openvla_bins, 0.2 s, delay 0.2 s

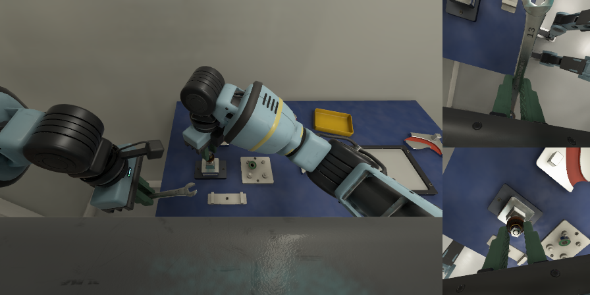R -33 13 546, 0 58 82, 64 -63 44, 22. L -160 107 428, 21 56 80, 7 81 -58, 12. Base. Head 0 54. Camera 552, 0 -59 -81

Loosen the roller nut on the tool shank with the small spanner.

128 128 128 128 128 128 42 128 128 128 128 128 128 0 128 128 128 128 128
